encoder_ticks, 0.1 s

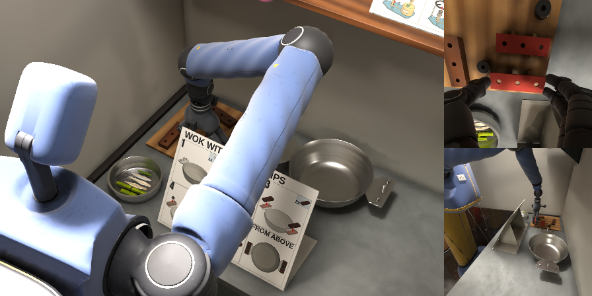R joints 103 5 -126 91 -56 12 -88, 764 81 61, 0 -1 -100, -12 -99 1, 106, tips 0 -66 177, 15 63 178, -15 63 178. Torso joints 715. Base. Camera -449 -597 1549, 61 31 -73, 44 -90 -1
3223,2109,618,3087,1414,2185,1050,106,0,-66,177,15,63,178,-15,63,178,715,0,0,2048

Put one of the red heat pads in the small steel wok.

3225,2118,628,3084,1403,2190,1087,91,0,-60,177,15,58,178,-15,58,179,715,0,0,2048
